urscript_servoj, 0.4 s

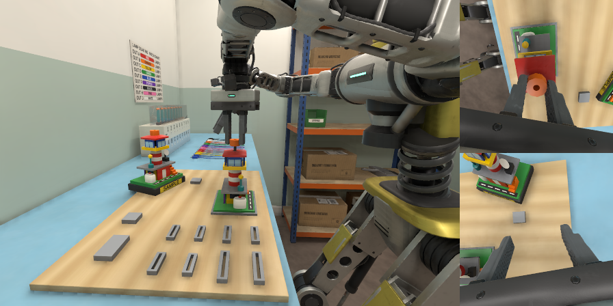R joints 92 65 -85 124 -109 76 52, 458 -230 186, 49 8 -87, 17 -99 0, 66. L joints 104 12 -95 98 -76 86 157, 383 -19 183, 0 0 -100, 96 -29 0, 26. Torso joints 380. Base. Camera 349 543 274, 8 -97 -22, -100 -8 0
servoj([1.6060, 1.1366, -1.4896, 2.1709, -1.8998, 1.3219, 0.9005]) # right
rq_move(101) # right
servoj([1.8179, 0.2125, -1.6547, 1.7035, -1.3321, 1.5092, 2.7461]) # left
rq_move(195) # left
set_torso([0.380])
set_base([0.000, 0.000, 0.0000])

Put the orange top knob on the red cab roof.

servoj([1.8058, 0.2134, -1.6656, 1.7144, -1.3460, 1.4958, 2.7536]) # left
rq_move(255) # left
set_base([0.000, 0.000, -0.0004])
